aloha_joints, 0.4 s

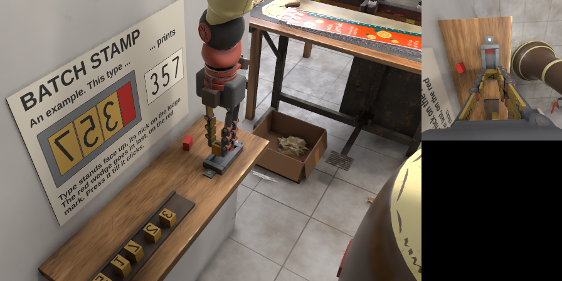R joints 21 33 42 84 0 21 -110, 535 -193 875, -1 0 -100, -100 3 1, 28. Torso joints 387. Camera 206 385 1476, 39 -63 -67, -85 -52 0
[0.367, 0.570, 0.734, 1.464, 0.007, 0.375, -1.914, 0.21, 0.387]

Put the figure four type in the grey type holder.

[0.368, 0.578, 0.739, 1.459, 0.001, 0.364, -1.909, 0.16, 0.387]
